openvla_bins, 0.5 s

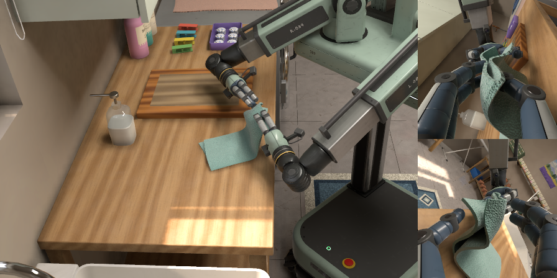R 145 -97 1629, 48 61 -63, -45 -44 -78, 64, tips 0 -41 145, 12 40 146, -12 40 147. L 154 -61 1571, -31 -67 68, 33 60 73, 3, tips 0 13 146, 12 -7 148, -12 -8 147. Camera 1051, -9 -78 -62

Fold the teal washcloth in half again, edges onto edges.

131 131 126 128 128 128 117 128 133 128 128 123 128 128 124 128 128 128 128 128 128 128 0 128 128 128 128 128 128 128 128 128
